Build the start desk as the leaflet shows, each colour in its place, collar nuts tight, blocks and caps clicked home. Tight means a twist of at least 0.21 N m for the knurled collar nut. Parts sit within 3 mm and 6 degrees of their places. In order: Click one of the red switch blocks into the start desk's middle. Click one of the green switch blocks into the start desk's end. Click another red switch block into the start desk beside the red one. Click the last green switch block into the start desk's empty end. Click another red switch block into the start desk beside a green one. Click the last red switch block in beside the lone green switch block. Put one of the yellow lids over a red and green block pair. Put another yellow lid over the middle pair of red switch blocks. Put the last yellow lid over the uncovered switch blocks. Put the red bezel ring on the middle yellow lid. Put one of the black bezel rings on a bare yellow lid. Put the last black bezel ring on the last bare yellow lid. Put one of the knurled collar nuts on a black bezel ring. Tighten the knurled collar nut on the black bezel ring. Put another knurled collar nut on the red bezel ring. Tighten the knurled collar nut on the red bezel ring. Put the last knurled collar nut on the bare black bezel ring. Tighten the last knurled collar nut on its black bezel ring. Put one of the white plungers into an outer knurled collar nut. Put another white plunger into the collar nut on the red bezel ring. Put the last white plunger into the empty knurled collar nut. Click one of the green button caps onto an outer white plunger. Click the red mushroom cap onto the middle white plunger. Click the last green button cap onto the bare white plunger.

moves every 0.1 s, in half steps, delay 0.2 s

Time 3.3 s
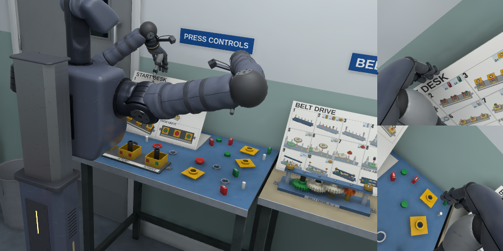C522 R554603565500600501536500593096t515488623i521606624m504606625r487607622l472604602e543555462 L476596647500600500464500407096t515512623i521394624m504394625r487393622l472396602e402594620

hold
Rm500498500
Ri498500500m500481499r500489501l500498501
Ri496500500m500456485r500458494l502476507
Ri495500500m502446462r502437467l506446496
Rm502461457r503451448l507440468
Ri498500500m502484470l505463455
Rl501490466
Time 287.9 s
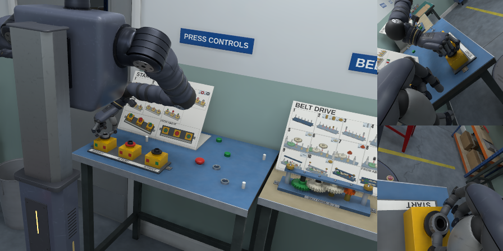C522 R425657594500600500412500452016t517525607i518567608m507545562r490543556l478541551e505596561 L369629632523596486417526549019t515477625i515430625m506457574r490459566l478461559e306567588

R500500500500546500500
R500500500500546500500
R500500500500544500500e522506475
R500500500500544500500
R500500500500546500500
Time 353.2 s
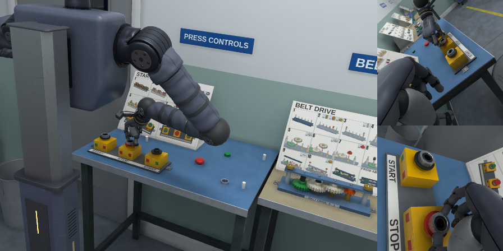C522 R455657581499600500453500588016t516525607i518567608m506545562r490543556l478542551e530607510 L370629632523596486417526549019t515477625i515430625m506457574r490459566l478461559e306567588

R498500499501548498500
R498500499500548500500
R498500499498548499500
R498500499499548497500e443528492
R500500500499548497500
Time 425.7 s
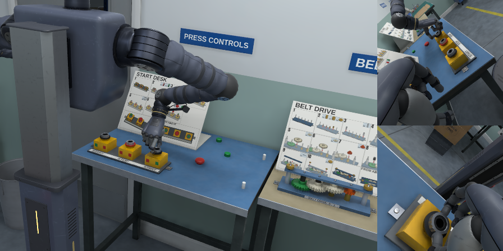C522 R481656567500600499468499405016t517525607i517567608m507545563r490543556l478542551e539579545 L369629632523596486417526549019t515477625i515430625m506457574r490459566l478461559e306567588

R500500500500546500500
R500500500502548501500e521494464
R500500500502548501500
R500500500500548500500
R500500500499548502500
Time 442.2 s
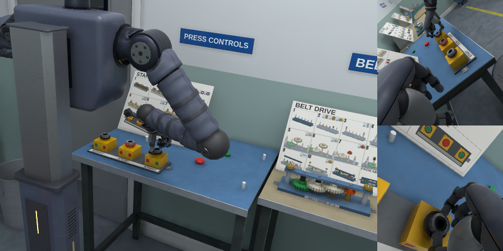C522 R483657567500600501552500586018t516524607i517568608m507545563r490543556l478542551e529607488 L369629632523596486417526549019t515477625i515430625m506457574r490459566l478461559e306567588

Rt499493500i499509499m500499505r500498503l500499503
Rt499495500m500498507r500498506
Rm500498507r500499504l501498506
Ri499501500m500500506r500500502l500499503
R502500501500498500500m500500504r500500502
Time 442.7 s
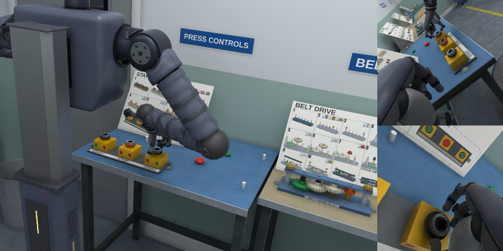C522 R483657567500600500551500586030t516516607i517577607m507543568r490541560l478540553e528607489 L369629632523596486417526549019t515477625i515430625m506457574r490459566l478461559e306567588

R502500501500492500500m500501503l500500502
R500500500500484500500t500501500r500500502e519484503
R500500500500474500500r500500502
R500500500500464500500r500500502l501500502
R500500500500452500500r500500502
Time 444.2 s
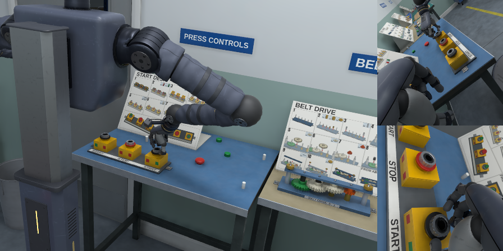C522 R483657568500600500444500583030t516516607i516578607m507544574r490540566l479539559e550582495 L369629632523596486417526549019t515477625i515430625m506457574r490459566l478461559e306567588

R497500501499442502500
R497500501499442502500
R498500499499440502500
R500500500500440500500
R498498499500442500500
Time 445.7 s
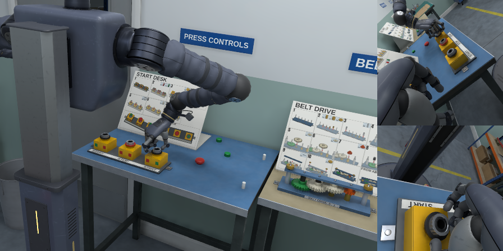C522 R482657568499600500423500436030t516516607i516578607m507544574r490540566l479539559e547575533 L369629632523596486417526549019t515477625i515430625m506457574r490459566l478461559e306567588

R501500498500442500500
R501500498500444500500e474494545
R501500498501444498500
R500500500501442498500
R500500500500442500500
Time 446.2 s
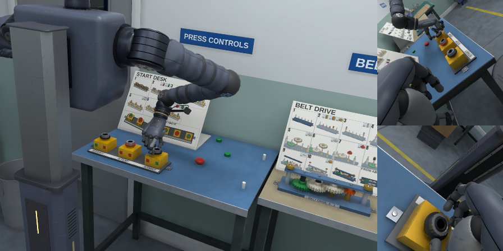C522 R482657567499600500469499405030t516516607i516578607m507544574r490540566l479539559e540575546 L369629632523596486417526549019t515477625i515430625m506457574r490459566l478461559e306567588

R501500498500444500500
R501500498500450500500
R501500498499458497500
R500500500501470498500
R500500500500480500500
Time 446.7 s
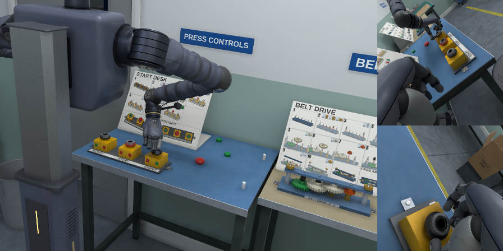C522 R482657567500600500520500402030t516516607i516578607m507544574r490540566l479539559e534575555 L369629632523596486417526549019t515477625i515430625m506457574r490459566l478461559e306567588

R502500501500490500500
hold
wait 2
Rt501506499i501495500
hold
Ri501495500
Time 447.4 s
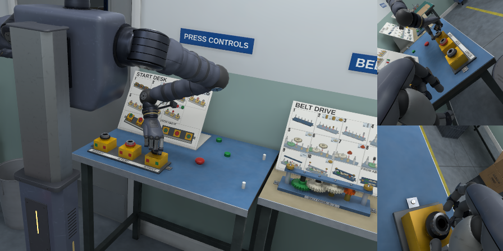C522 R482657567500600500533500405030t516516607i516578607m507544574r490540566l479539559e531574557 L369629632523596486417526549019t515477625i515430625m506457574r490459566l478461559e306567588

Ri500495500
Rt500501500i500495500
Rt500499500i500495500
Rt500500499i501496499
Rm500500498r500500498l500500499
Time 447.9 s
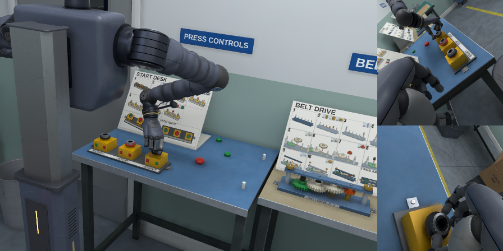C522 R482657567500600500533500405020t516522606i517570608m507544574r490540566l479539559e531574557 L369629632523596486417526549019t515477625i515430625m506457574r490459566l478461559e306567588

Rt501504499i501496498l500500498
Rt500504500i500495499m500500497r500500498l500500498
Rt500504500r500501498l500500498
Rt500505499i501493498m500500498r500501498
Rt500506498i501492497m500500498r500501498l500501498
Rt501507498m500500497r500500497l500501498
Ri502491497m500500497l501501498
R500500500500504500500t501507497i502490496m500500497r500500497l500501498
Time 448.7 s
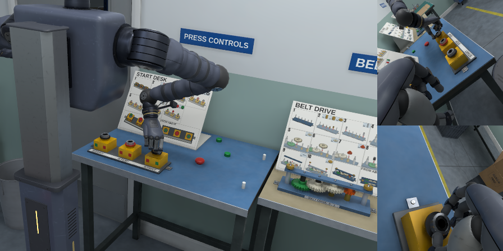C522 R482657567500600500533500405016t517525606i517568608m507544570r490541562l479540556e531574557 L369629632523596486417526549019t515477625i515430625m506457574r490459566l478461559e306567588

R500500500500512500500t501508497i502489496m500500497l500501498
R501500498500524500500e508498493
R501500498500534500500m500501498r500501498l500501498
R500500500500540500500t500509497m500501498
R500500500500542500500t500511496i502487494
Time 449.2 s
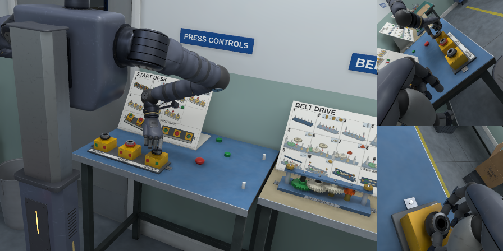C522 R482657567500600500523500403016t517525606i518568608m507544565r490541558l478541553e533574556 L369629632523596486417526549019t515477625i515430625m506457574r490459566l478461559e306567588

R500500500500542500500t500508497i501489496r499501499l500500499
R498500499499542502500
R498500499499540502500
R498500499500540500500t500510496i502487494
R498500499500542500500t501513495i503486493e518496475
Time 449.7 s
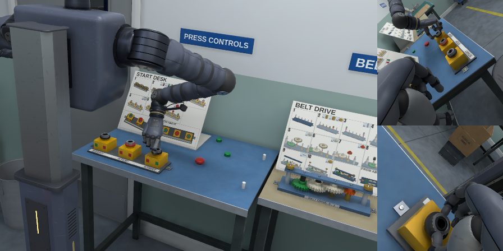C522 R482657567500600499484499401016t517525607i517567608m507545563r490543556l478542551e537575550 L369629632523596486417526549019t515477625i515430625m506457574r490459566l478461559e306567588

R500500500500542500500t500508497i502490495m500500499r500501499
R500500500500540500500t500511496i502488494
R500500500502540501500t500509497i502489495
R499500502502540501500
R499500502500540500500t500508497
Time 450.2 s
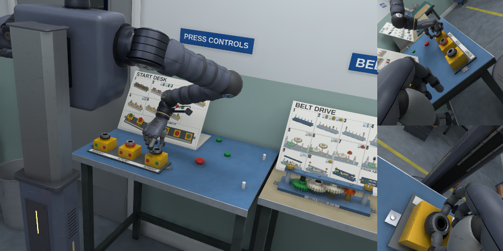C522 R482657567500600499448499415016t517525607i517567608m507545562r490543556l478542551e542575542 L369629632523596486417526549019t515477625i515430625m506457574r490459566l478461559e306567588

R499500502500542500500
R499500502500542500500
R499500502500540500500
R498500499500540500500e516492470
R498500499502542501500
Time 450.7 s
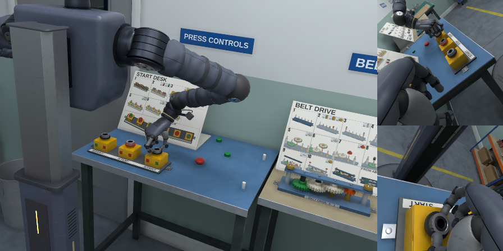C522 R482657568500600499419500441017t517525607i518567608m507545562r490543556l478542551e547575533 L370629632523596486417526549019t515477625i515430625m506457574r490459566l478461559e306567588

R497500501500542500500t500511495i501488494
R497502501500540500500t501513494i502486493
R497500501502540501500t501515494i503484492
R497500501500540500500t500517493i503483491
R498500499500540500500t501519492i503481490
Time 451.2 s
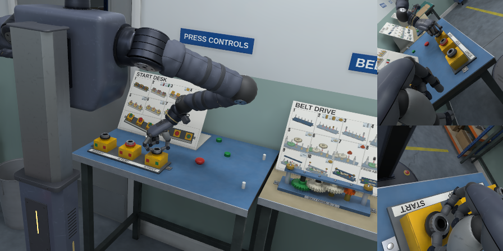C522 R482657568500600500403500477017t518525607i517567608m507545562r490543556l478542551e551574524 L370629632523596486417526549019t515477625i515430625m506457574r490459566l478461559e306567588

R498500499500542500500t501520491i503480489
R499500502500542500500
R498502499500540500500e506490476
R497502496500540500500
R499502497500540500500
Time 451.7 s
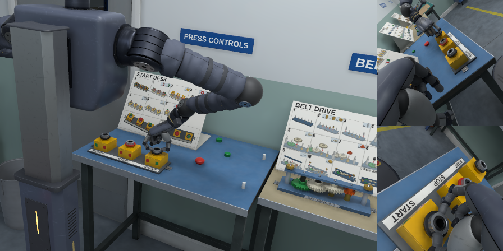C522 R483657568500600500401500516016t516525607i523567608m507545562r490543556l478542551e553573515 L370629632523596486417526549019t515477625i515430625m506457574r490459566l478461559e306567588

R498502499500540500500
R498500499501542498500t507520491
R498500499501542498500
R498500499500540500500
R496500498500540500500t508520490
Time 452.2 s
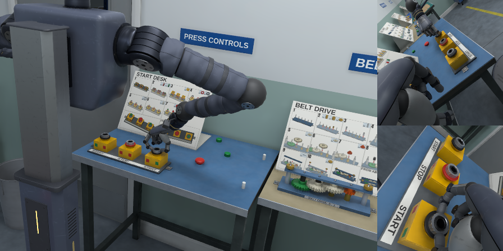C522 R483657568500600500415500553015t513525607i525566608m507545562r490543556l478542551e554572507 L370629632523596486417526549019t515477625i515430625m506457574r490459566l478461559e306567588

R496500498500542500500
R496500498500542500500
R496500500501542498500
R494500499501542498500
R494500499500542500500t508520490i497480488
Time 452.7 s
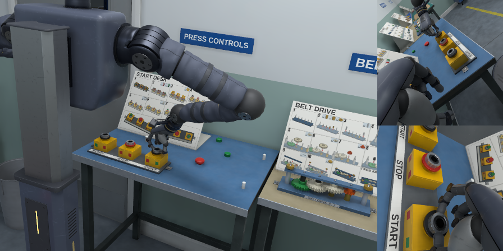C522 R483657568499600500442499581016t515525607i524567609m507545562r490543556l478542551e552578498 L370629632523596486417526549019t515477625i515430625m506457574r490459566l478461559e306567588

R496500500500540500500
R496502500501540498500
R496502500501542498500i502481489e479536493
R497500501500544500500
R499500502500544500500
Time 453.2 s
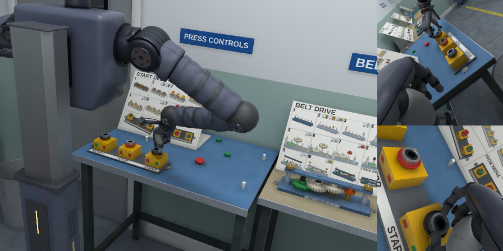C522 R483657567500600500477500597016t519525607i518567608m507545562r490543556l478542551e547586492 L370629632523596486417526549019t515477625i515430625m506457574r490459566l478461559e306566588

R499500502501538498500
R498500504499530497500
R498500504499520497500
hold
hold
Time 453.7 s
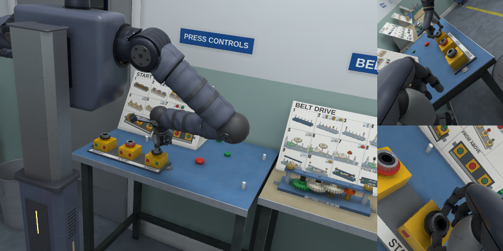C522 R483657567499600500511500599016t517525607i517567608m507545562r490543556l478542551e541594490 L370629632523596486417526549019t515477625i515430625m506457574r490459566l478461559e306567588

R498500504500512500500
R499500502500522500500
R498500504501524498500
R496500503501524498500
R498500504500516500500
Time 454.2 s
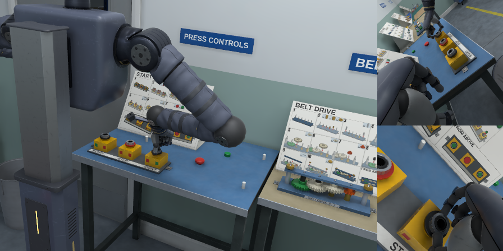C522 R483657567499600500522500598016t516525607i518567608m507545562r490543556l478542551e539597490 L370629632523596486417526549019t515477625i515430625m506457574r490459566l478461559e306567588

hold
hold
R498500504499510497500
R498500504499518497500
R498500504500520500500
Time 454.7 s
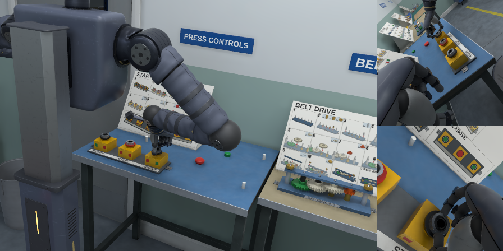C522 R483657567499600501531500595016t515525607i518567608m507545562r490543556l478542551e536600489 L370629632523596486417526549019t515477625i515430625m506457574r490459566l478461559e306567588

R498500504500520500500
hold
R498500504499506497500
Rt510520490i503481491
hold
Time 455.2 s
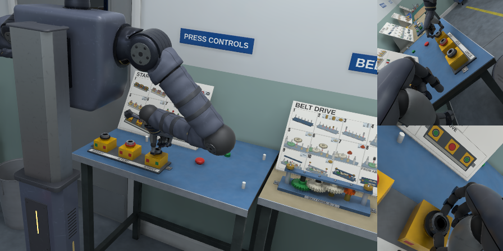C522 R483657567499600501544500590016t514525607i518567608m507545562r490543556l478542551e532604489 L370629632523596486417526549019t515477625i515430625m506457574r490459566l478461559e306567588

Rt507516494i501485493
Rt501506498i499493497
Rt498499500i498500500
Rt499498500i499502500
R498502504t499496500i499504500
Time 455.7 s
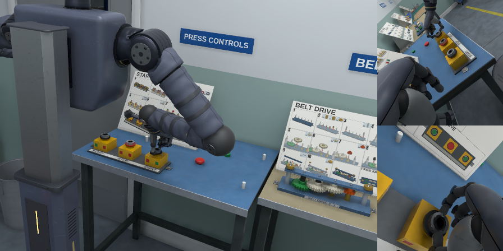C522 R483657567500600501545499589016t515525607i520567608m507545562r490543556l478542551e532604490 L370629632523596486417526549019t515477625i515430625m506457574r490459566l478461559e306567588

Rt500496500i499504500
Rt499491501i498511499m500499505r500498504l501498504
Rt500494500i497511499m500498507l500499503
Rt501497499i498505499m500498508r500498507l501498506
Rt502500499m499500506r500499504l500499503
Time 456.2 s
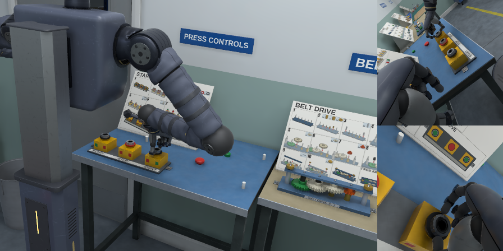C522 R483657567500600500545499589026t514519607i518573608m507545563r490543557l478541551e531605490 L369629632523596486417526549019t515477625i515430625m506457574r490459566l478461559e306567588

Rt502501500i500498500m499501505r500500504l500500503
Rr500500502l500500502
Rr500500502
Rr500500502
Rl501500501
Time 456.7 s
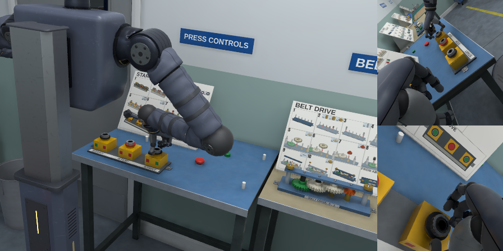C522 R483657567501600500545499589030t516516607i516578607m506544574r490541564l478540558e531605490 L369629632523596486417526549019t515477625i515430625m506457574r490459566l478461559e306567588

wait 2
R503486499r500499500e509494505
R505472498
R519466494
R535466489
R557474483500498500500
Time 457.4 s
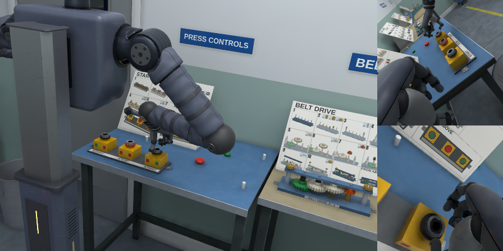C522 R484653567501600500545499589030t516516607i516578607m506544574r490540566l479540559e533604491 L369629632523596486417526549019t515477625i515430625m506457574r490459566l478461559e306567588

R576486477
R587496469
R589500465
R588502463500498500500
R588504463
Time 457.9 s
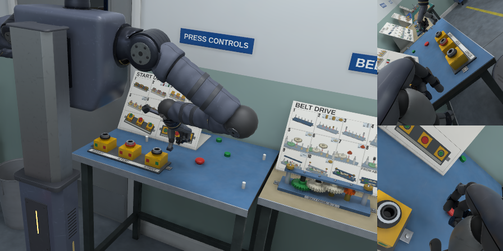C522 R503649561501600500544499590030t516516607i516578607m506544574r490540566l479540559e545586482 L370629632523596486417526549019t515477625i515430625m506457574r490459566l478461559e306567588

R588504463
R587502465
R586502466
R586502466
R588502467
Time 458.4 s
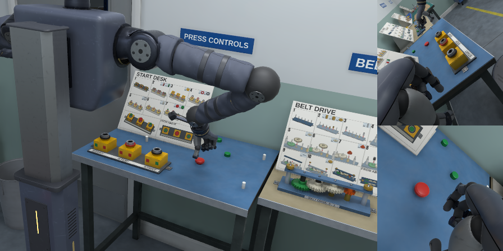C522 R527649551501600500543499590030t516516607i516578607m506544574r490540566l479540559e554556476 L369629632523596486417526549019t515477625i515430625m506457574r490459566l478461559e306567588

R589504465
R586504466
R582506469
R573510469
R563516470
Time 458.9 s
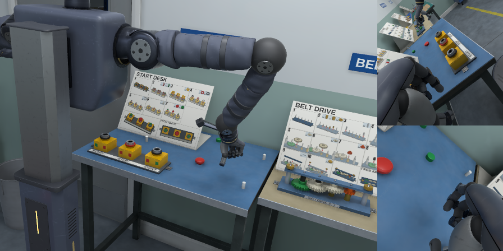C522 R551650542500600500543500590030t516516607i516578607m506544574r490540566l479540559e555537477 L369629632523596486417526549019t515477625i515430625m506457574r490459566l478461559e306567588

R550520474
R537522481
R524522488
R512520495
R504512497
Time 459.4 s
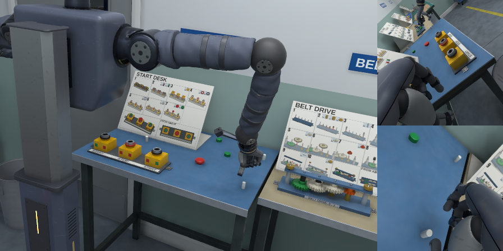C522 R565655535500600500543500590030t516516607i516578607m506544574r490540566l479540559e554537475 L369629632523596486417526549019t515477625i515430625m506457574r490459566l478461559e306567588

hold
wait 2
Rt500499501i499501502
Rt502495508i499507510
Rt502487515i499517516
Rt498478514i500521513
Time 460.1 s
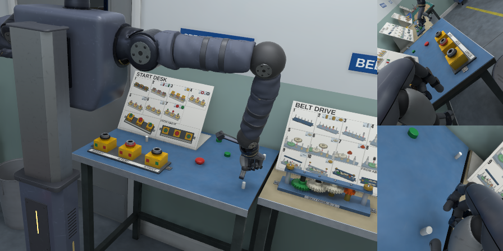C522 R566658535501600500543499590030t516516607i516578608m506544574r490540566l479540559e554540475 L369629632523596486417526549019t515477625i515430625m506457574r490459566l478461559e306567588

Rt499479507i501515506
Rt499487501
Rt499495499i500504499
Rt499497499
hold
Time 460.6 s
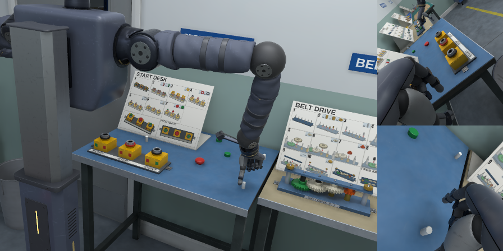C522 R566658535501600500543499590068t516490624i515603625m506544574r490540566l479540559e554540475 L369629632523596486417526549019t515477625i515430625m506457574r490459566l478461559e306567588

hold
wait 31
R501504498t500511502i500495502
R502508496t500518502i500488502
R502512496t500516501
R504514497t500511500i500489500
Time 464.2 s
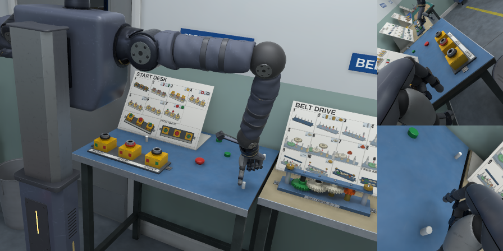C522 R566658535501600500543499590069t515490623i515604624m506544574r490540566l479540559e554540475 L369629632523596486417526549019t515477625i515430625m506457574r490459566l478461559e306567588

R504516497t500512500i500491500
R501514498t500514500i500491500
R500512500t500513500i500490500
R500512500t500510500i500491500
R500512500t500508500i500489500
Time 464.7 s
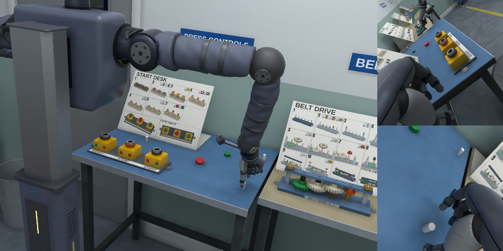C522 R567662534501600500543499590036t515514625i515585626m506544574r490540566l479540559e554543475 L369629632523596486417526549019t515477625i515430625m506457574r490459566l478461559e306567588

R500508500t500502500i500488500
R500504500t500503500i500493500
Rt500503499i500495499
Rt501510498i501490498m500500498r500501498l500500499
Rt500501500i500499500m500500501r500501500l500499501
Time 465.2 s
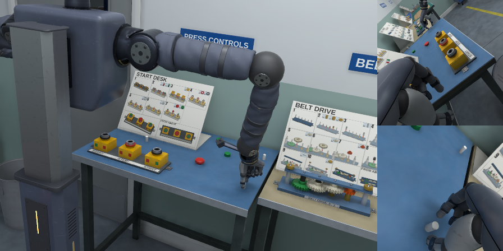C522 R567664534501600500543500590017t515525625i515569626m506544574r490540566l479540559e554546475 L369629632523596486417526549019t515477625i515430625m506457574r490459566l478461559e306567588

Rm500500501r500500501
R498500499t499496501l500500501
hold
Rt500499500
hold
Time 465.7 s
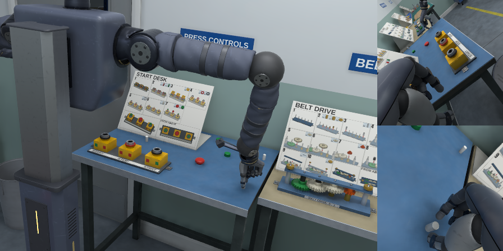C522 R567664534501600500543499590014t515527624i516567626m506544574r490540566l479539560e554546475 L369629632523596486417526549019t515477625i515430625m506457574r490459566l478461559e306567588

hold
Rt500505500i500494500
hold
Rt500505500i500493500
Rt500504500i500493500
Rt500504500i501493500
Rt500504500i501493500
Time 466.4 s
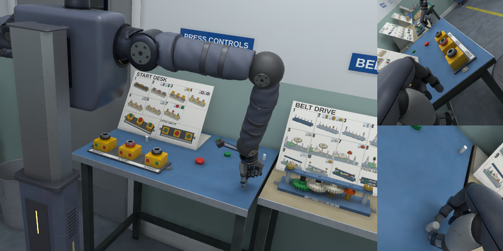C522 R567664534501600500543499590005t515532624i516561626m506544574r490540566l479539560e554546475 L369629632523596486417526549019t515477625i515430625m506457574r490459566l478461559e306567588

Rt500503499i501495498
Rt500506498i501492497m500500497r500500497l500500498
R498500499
Rt501510498i501491498m500500497r500500497l501500497
Rm500500497r500500497
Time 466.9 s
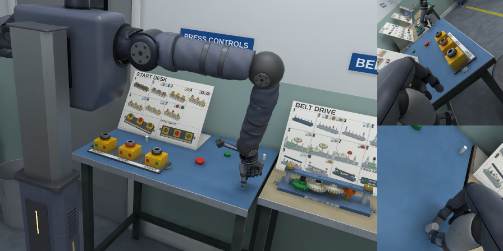C522 R567664534501600500543499590002t515533625i516556626m506544573r490540565l479539559e554546475 L369629632523596486417526549019t515477625i515430625m506457574r490459566l478461559e306567588

Rm500500497r500500497l501501498
Ri502490497m500500497r500500497l500500498
R500498500i502490496m500500497r500500497l500500498
R500494500m500500497r500501498l500500498
R502490501m500500497r500501498l500501498
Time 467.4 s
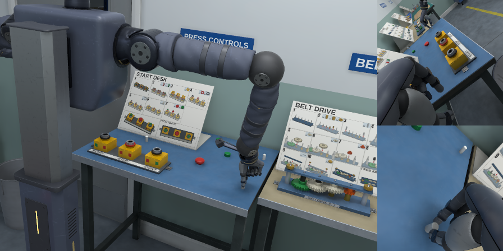C522 R566664534501600500543499590001t515534625i516556627m506544568r490540560l479540555e554546475 L369629632523596486417526549019t515477625i515430625m506457574r490459566l478461559e306567588

R499484502
R499478502
R499476502t502509497i501491497r500501499l500501499
R500480500
R498490499501500503500
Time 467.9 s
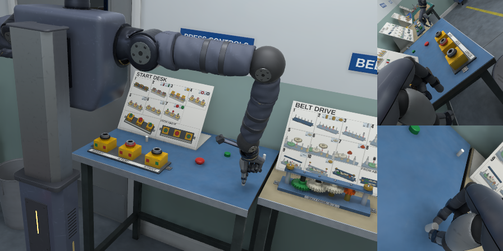C522 R566660534501600500543499590002t515534625i516556626m506544565r490541558l479541553e554542475 L369629632523596486417526549019t515477625i515430625m506457574r490459566l478461559e306567588

hold
hold
hold
hold
R489486503
R478472507
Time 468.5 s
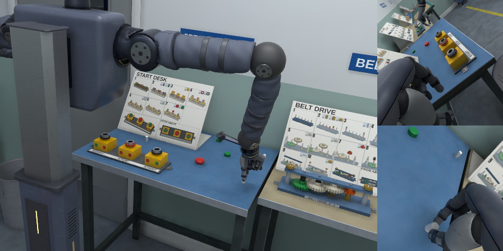C522 R566658534500600501544500590002t515534625i516556626m506544565r490542557l478541552e554540475 L369629632523596486417526549019t515477625i515430625m506457574r490459566l478461559e306567588

R467462512
R454458519500498500500
R440464523500494500500
R431472527500492500500
R427480531500492500500
